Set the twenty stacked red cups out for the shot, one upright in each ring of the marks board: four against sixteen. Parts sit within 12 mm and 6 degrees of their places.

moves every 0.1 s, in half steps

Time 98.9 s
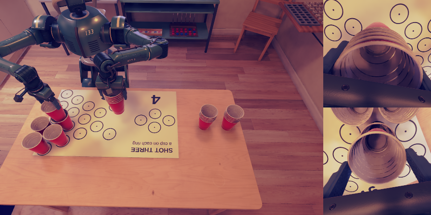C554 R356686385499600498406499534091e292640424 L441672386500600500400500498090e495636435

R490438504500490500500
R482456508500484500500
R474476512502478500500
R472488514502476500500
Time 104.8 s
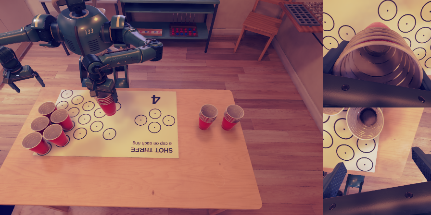C554 R326682408500600498406499466110e264643449 L430672385500600500403500524090e488636430

L454504492500530500500
L454504492500530500500
L452504490500530500500
L450504488500528500500
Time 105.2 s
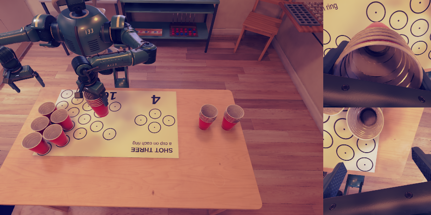C554 R326682408500600498406499466110e264643449 L420673383500600500410500544090e481636425

L452504490500528500500
L456504492498530502500
L456502492498530502500e466494486
Re500494502 L454504490500530500500
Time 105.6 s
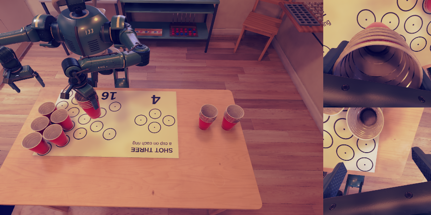C554 R326682408500600498406499466110e264643449 L411674381500600499422500563090e473636421

L452502492500530500500
L454502494500528500500
L454502494500528500500
L454502494500530500500
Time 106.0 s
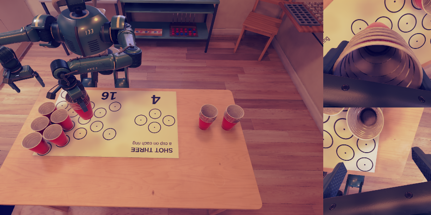C554 R326682408500600498406499466110e264642449 L401675380500600500437500578090e464635418

L454502494500530500500
L456502492498528500500
L458502490498526500500
L462502490500526500500
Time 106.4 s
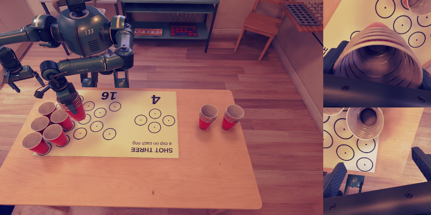C554 R326682408500600498406499466110e264642449 L393675378500600499455500589090e455636416

L464506492500524500500
L464510494500524502500
L464516494500522502500
L466522494500522500500
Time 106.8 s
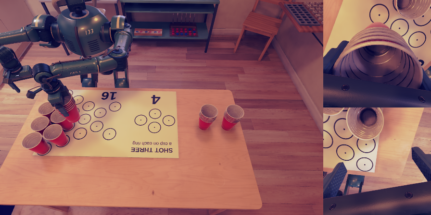C554 R326682408500600498406499466110e264642449 L385678377499600500471500596090e448637415

L468530492500520500500
L470542494500518500500e474514498
L480558498498512500500e488522496
L490570500498508500500e502532496
